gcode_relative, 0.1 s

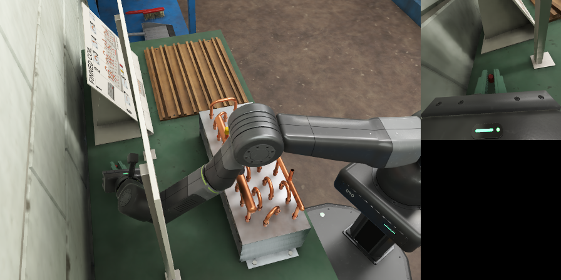R 644 -554 32, -10 -90 -43, -91 26 -32, 12. Base. Camera 781 104 926, -37 -50 -78, -81 59 1

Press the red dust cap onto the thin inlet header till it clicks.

G91 G1 X0.4 Y3.5 Z-0.3 A-0.5 B-2.2 C-1.5 S0.2
